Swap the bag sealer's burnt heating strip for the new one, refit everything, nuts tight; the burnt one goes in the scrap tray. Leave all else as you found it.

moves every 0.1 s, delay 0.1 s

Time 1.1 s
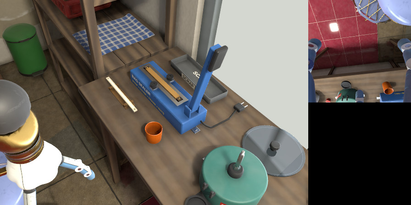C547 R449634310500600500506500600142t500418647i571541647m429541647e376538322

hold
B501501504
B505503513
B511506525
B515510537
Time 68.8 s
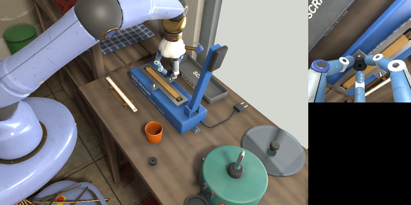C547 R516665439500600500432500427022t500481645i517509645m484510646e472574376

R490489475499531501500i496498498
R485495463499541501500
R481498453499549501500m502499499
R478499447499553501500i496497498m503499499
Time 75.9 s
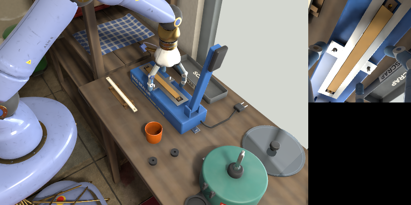C547 R512671437500600500579500561108t500427647i548528647m451528647e459566394

Ri490494500m510494500
Ri490494500m510494500
Ri490494500m510494500
Ri489494500m511494500
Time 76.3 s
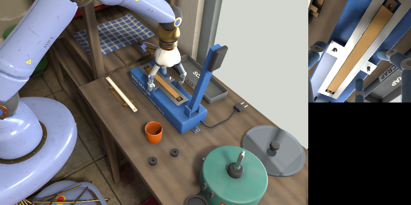C547 R512671436500600500579500561090t500427647i537521647m462522647e459566394

Ri489494500m511494500
Ri489493500m511494500
Ri489493500m511493500
Ri489493500m511493500
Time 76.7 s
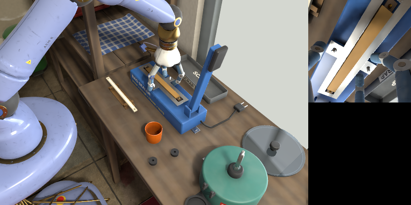C547 R512671437500600500579500561072t500427647i525515647m474515647e459566394

Rt500516500i496497498m504497498
Rt500525500i488492493m512493494
Rt500525499i486491491m513492492
Rt500513500i493494497m506496497
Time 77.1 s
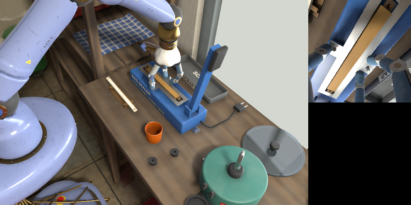C547 R512671437500600500579500561053t500439647i517513646m483511645e459565394

Rt500512500i493493497m505495498
Rt500513500i492492496m507494497
Rt500514500i491492496m508493496
Rt500515500i490491495m509493496
Rt500516500i489490494m510492495
Ri488490493m511491494
Rt500518500i487489493m512491494
Rt500519499i486489492m513490493
Rt500520499i484488491m514490492
Rt500521499i483487491m515489491
hold
Rt500523499i481486489m517488490
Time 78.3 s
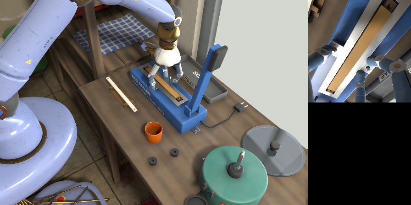C547 R512671436500600500579500561052t500440646i517513646m483512646e459565394

Rt500524498i481485488m518487489
R500501500t500525498i480485487m519487488
R500498500t500526498i479484486m520486487
R500494500t500527498i478484486m521486487
R500490500t500528498i477483485m522485486
R500487500t500529497i476483484m523484485
R501485500
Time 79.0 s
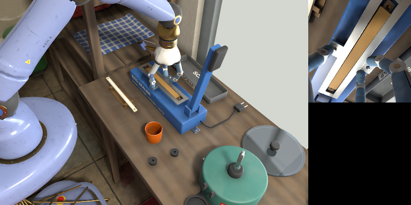C547 R512669436500600500579500561052t500440646i517513646m484512646e458564393

R499484499
R492484496
R483486493
R472491488
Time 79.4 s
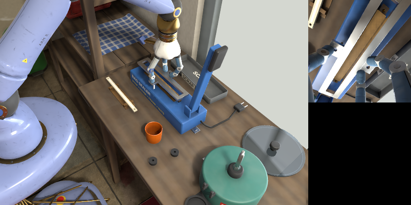C547 R511662436500600500579500561052t500441646i517514646m484512646e455561392

R462496483
R454498480
R448499478
R446499476
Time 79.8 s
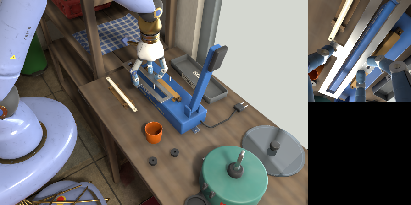C547 R495660429501600501579499561052t500441646i517514646m484513646e444551386

R446499475499501501500
R447504476
R451512478
R468528486
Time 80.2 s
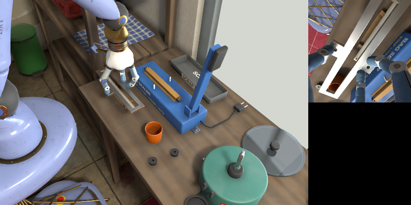C547 R472661418501600501580499560052t500441646i517514646m484513646e428543379

R487541494
R497542499
R498534500
R499523500500501500500
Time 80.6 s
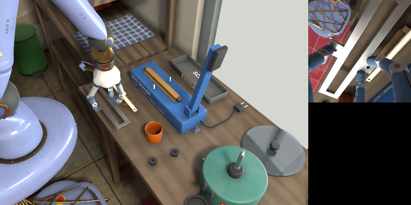C547 R463677415500600500580500560052t500441646i517514646m484513646e433546383

R500516500
R500510499
R500505500
R500502500
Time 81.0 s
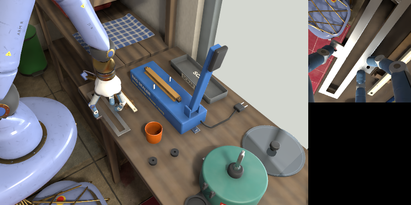C547 R463685415500600500580500559052t500441646i517514646m484513646e439550388

R500500500
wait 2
Rt500525498i481485488m517487489
R500498500t500509502i505499501m493501502
R500497500t500492501i536517503m463518503
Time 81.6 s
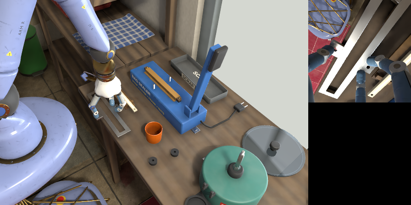C547 R463686415500600500580500559052t500441646i517514646m484513646e440550389

Rt500486500i547523500m452524501
R500497500t500482499i544523497m456523497
R500495500t500490499i523512496m478512496
R500490500i508504498
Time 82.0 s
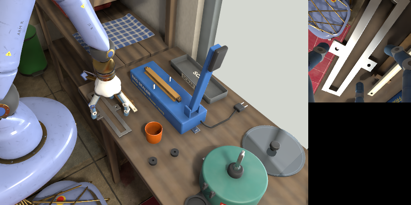C547 R463685415500600500580500560119t500429647i557533649m443533649e439549388

R500487500m499501500e493494488
R500490499i499500500e496496491
hold
hold
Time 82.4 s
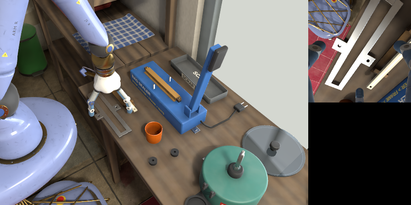C547 R463681414500600500580500559133t500426647i565537647m435537647e436547385

Rt500501500
R500498500t500503500i498499500m502499500
R500491500t500509500i493496500m507496500
R500483500t500511500i490494500m510494500
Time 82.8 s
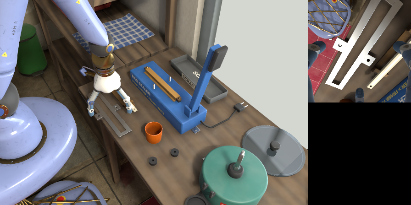C547 R463680414500600500580500559131t500426647i563537647m436537647e436547385

R501476500t500510500i490494500m510494500
R502472501t500507500i490494500m510494500
R507467505t500504500i490494500m510494500
R515466510t500504500i490494500m510494500
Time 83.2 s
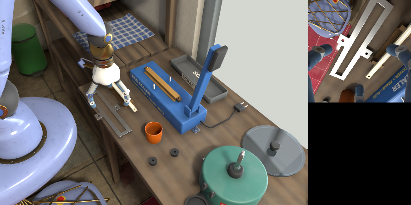C547 R463670415500600500580500559106t500438647i552530647m447531647e429543379

R530478520500501500500t500506500i490494500m510494500
R543492529t500508500i490494500m510494500
R549500532500501501500t500509500i490494500m510494500
R549501532500501500500t500509500i490494500m510494500
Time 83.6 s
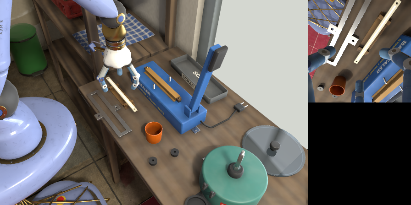C547 R475660423500600500581500559083t500445647i541523647m459524647e432544380

R546501530t500509500i489494500m511494500
R541501527501501499500t500512500i489494500m511494500
R534501522501501499500t500512500i495497500m505497500
R527501518t500512500i496498500m505497500
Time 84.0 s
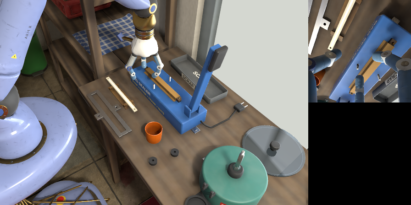C547 R495660436499600500582501558057t500457647i528516647m471517647e446554389

R521502514t500506500m502499500
R517503510t500505498i490494497m510494497
R510502506t500502500i499499500m501499500
Rt500503499i497498499m504498499
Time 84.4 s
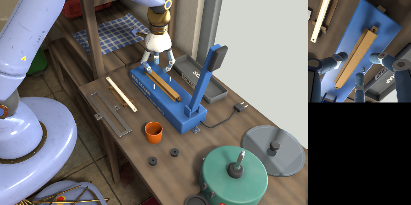C547 R505661442499600500582501557042t500468646i524514646m476514647e453560394

Rt500511497i490494495m510494495
Rt500503501i503502501m497502501
R501500499500501500500t500499501i504502501m496502501
R503504494t500497502i507504503m493504503
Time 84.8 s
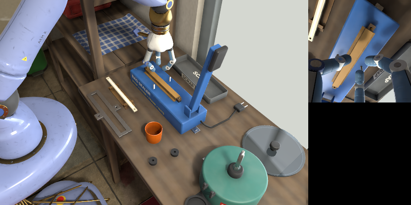C547 R506661443500600500582500557025t500476645i516509644m484509644e453561394

R506509488500500500500
R508512483
R508514483
R505514489
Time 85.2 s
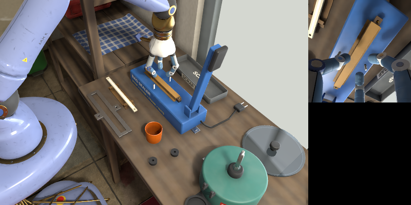C547 R508664438500600500582500557038t500473646i523513646m477513646e455562393

R502514495
R501511498
R501507500
R500503500
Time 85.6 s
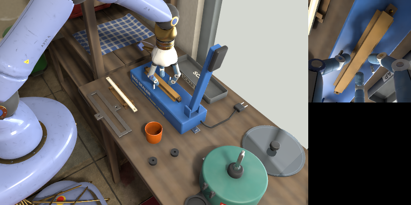C547 R510670435499600500582501557038t500473646i523513646m477513647e457564392

hold
hold
Rt500502500i498499500m502499500
Rt500508500i493496500m507496500
Rt500512500i490494500m510494500
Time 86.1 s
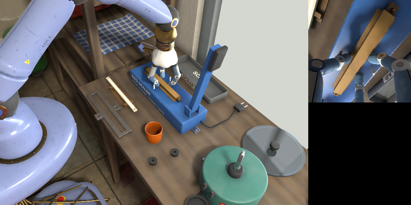C547 R510671435500600500582500557037t500473646i523513646m477513647e458564393

Rt500512500i490494500m510494500
Rt500501499i498499499m502498499
Rt500503497i498497497m503496497
Ri499496496m502496496
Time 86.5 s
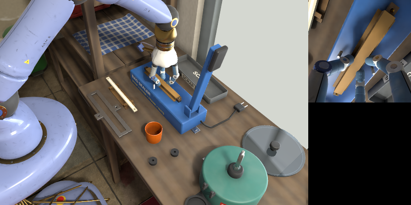C547 R510671435500600500582500557024t500479648i516511648m484511648e457564393

R500497500t500509497i495494497m506494497
R500493500i493495498m506495498
R500488500
R500485500
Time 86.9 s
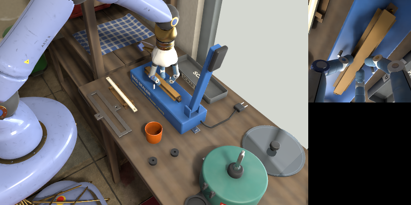C547 R510670435500600500582500557022t500479647i515510646m485510646e457563392

R497482499i497495498
R491481496
R479485490
R466492484
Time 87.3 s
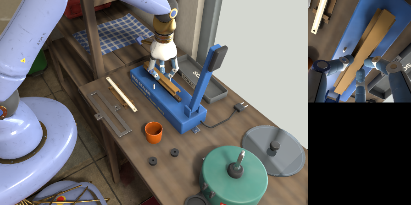C547 R508662435500600500582500557021t500479647i513510646m486510646e453559390

R455496480
R448498478m504494497
R445499476
R444499476i499495499
